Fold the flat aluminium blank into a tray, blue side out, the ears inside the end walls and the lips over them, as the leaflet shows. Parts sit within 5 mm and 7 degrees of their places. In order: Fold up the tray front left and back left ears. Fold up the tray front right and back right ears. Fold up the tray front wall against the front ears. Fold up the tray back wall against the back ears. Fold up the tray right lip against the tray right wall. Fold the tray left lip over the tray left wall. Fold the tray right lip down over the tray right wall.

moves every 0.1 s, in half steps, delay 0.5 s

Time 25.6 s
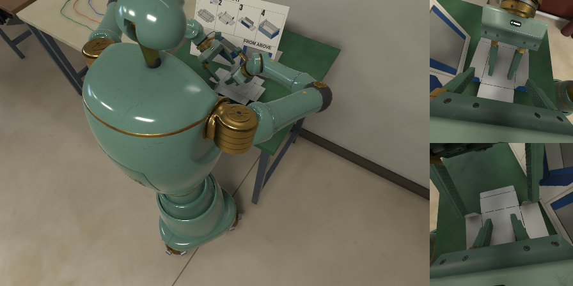C560 R501727463447576537557500582040e566666383 L499719465558570458443499418110e398654489

L495504503
L495500506
L493500505
hold
hold
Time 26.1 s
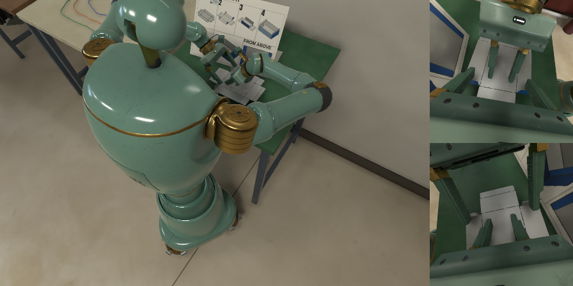C560 R501727463447576537557500582040e566666383 L500722464557571459443499418110e402653489

L495502503
L493502505
L490502507
L489502508
L490504507
hold
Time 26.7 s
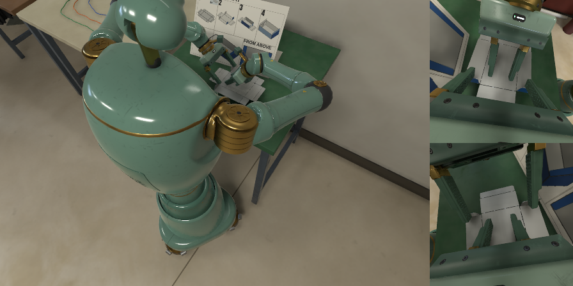C560 R501727463447576537557500582040e566665384 L500722465558571459443499418110e401654489

hold
L492506506501502502500
hold
hold
L492508506
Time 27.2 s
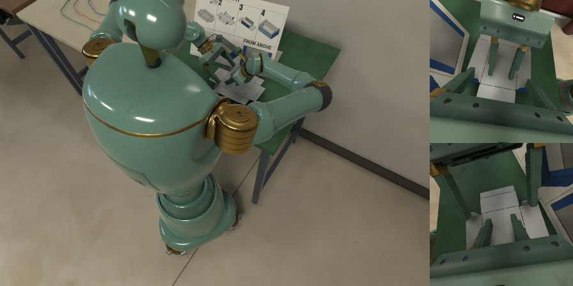C560 R500727463446576537557500582040e566665384 L499722465558570459443499418110e400654489

hold
hold
hold
L490508507
L490508510
hold
